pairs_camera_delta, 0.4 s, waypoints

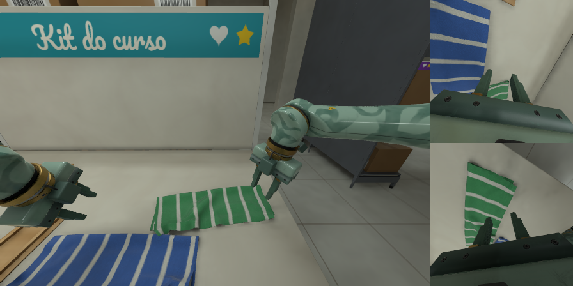R 135 131 416, -17 86 47, 64 46 -62, 40. L -318 150 353, 0 59 81, 0 -81 59, 40. Base. Head 0 26. Camera 1220, 0 -90 -44

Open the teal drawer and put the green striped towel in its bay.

R: position x=-24 y=+4 z=+9 rotation rx=+0.8 ry=-6.1 rz=-5.3 grip=+2 | base forward=+0 left=+0 turn_left=+0.0 | head pan=+0.0 tilt=+0.1
